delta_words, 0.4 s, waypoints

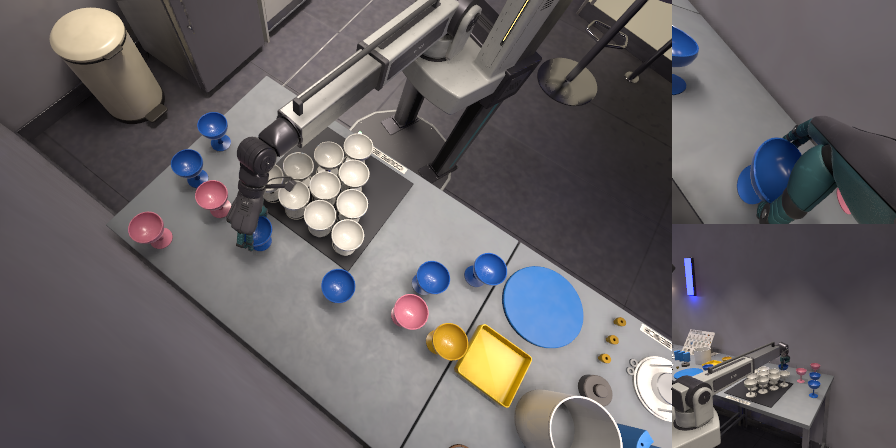R -170 879 301, 0 100 0, -37 0 -93, 82, tips 15 0 122, 24 98 121, 6 95 123, -8 30 74, -17 31 66. Base. Camera 981, 5 94 34, 100 -5 0

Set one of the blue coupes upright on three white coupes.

R right 10 up 70 away 10 tipnear 1 close 15t500513500i499493502m500491500r500498494l501499495 B500500500
